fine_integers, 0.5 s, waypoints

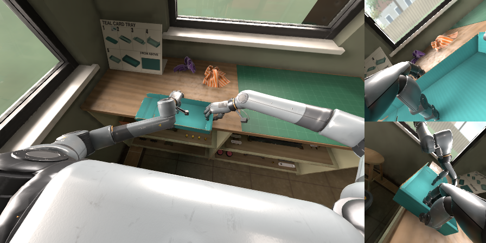R 498 -89 832, 0 13 -99, 3 99 13, 13, tips 17 35 122, 25 64 124, 6 65 125, -14 64 121. L 569 111 831, 25 -2 -97, -97 3 -26, 87, tips 17 5 123, 28 -98 125, 6 -98 125, -17 -98 121. Base. Head 10 60. Camera 115 12 1422, 49 9 -87, 17 -98 0
49797,-8877,83164,-531,-31330,-2060,1316,1681,3486,12222,2508,6420,12436,560,6483,12474,-1409,6389,12105,56873,11052,83138,-20526,21273,-2863,8673,1695,518,12345,2826,-9787,12464,560,-9823,12471,-1720,-9828,12105,0,0,0,1747,10481

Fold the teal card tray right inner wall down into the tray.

49833,-9064,83170,-638,-31203,-3576,48,1997,5561,11420,2410,4951,11869,560,5505,12075,-1408,5889,11919,56849,11261,82614,-20466,21214,-2847,8791,1493,622,12334,2823,-9764,12481,560,-9806,12471,-1695,-9848,12102,0,-1,2,1722,10464
